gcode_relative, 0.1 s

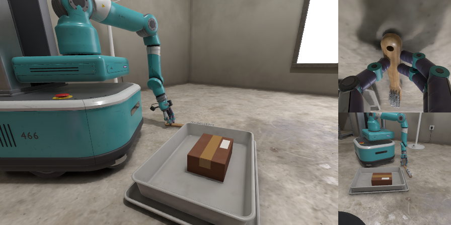R 366 224 23, 34 -11 -93, 31 95 0, 10, tips 0 -13 121, 10 13 123, -10 9 122. Camera 388 -592 333, -4 95 -30, 100 3 -2

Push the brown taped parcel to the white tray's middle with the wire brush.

G91 G1 X-0.5 Y0.0 Z-0.5 A0.0 B0.0 C0.0 S0.3
M100 (thumb) 0.0 -4.8 2.0
M100 (index) 0.0 5.7 1.7
M100 (middle) 0.0 5.3 1.6
